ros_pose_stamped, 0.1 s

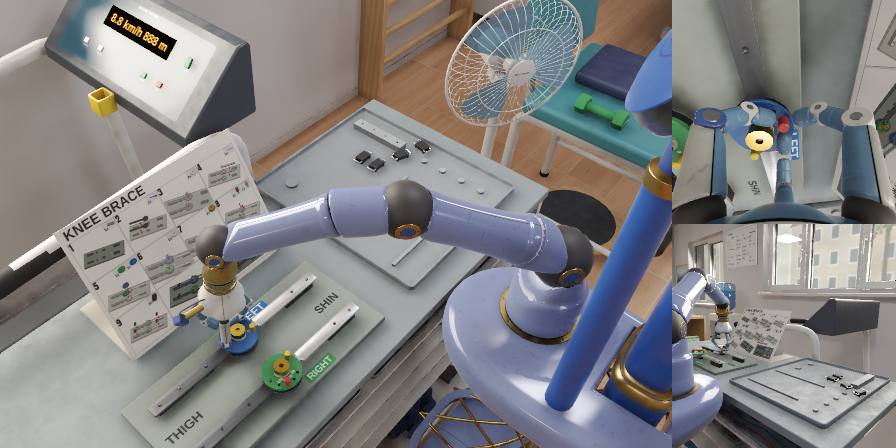R 517 436 50, 5 3 -100, 80 -60 2, 22, tips 0 -19 132, 17 9 132, -16 10 132. Base. Camera -133 875 1138, 44 -53 -72, -76 -65 1
pose: {position: {x: 0.5166, y: 0.4356, z: 0.0503}, orientation: {x: -0.895, y: -0.445, z: -0.031, w: 0.002}}
gripper: {position: 0.0219}
thumb: {thumb_x: 0.0000, thumb_y: -0.0190, thumb_z: 0.1322}
index: {index_x: 0.0166, index_y: 0.0093, index_z: 0.1325}
middle: {middle_x: -0.0162, middle_y: 0.0096, middle_z: 0.1323}
base: {forward: 0.0000, left: 0.0000, turn_left: 0.000}

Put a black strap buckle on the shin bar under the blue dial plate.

pose: {position: {x: 0.5159, y: 0.4366, z: 0.0540}, orientation: {x: -0.895, y: -0.445, z: -0.031, w: 0.002}}
gripper: {position: 0.0220}
thumb: {thumb_x: 0.0000, thumb_y: -0.0183, thumb_z: 0.1324}
index: {index_x: 0.0160, index_y: 0.0091, index_z: 0.1326}
middle: {middle_x: -0.0164, middle_y: 0.0099, middle_z: 0.1322}
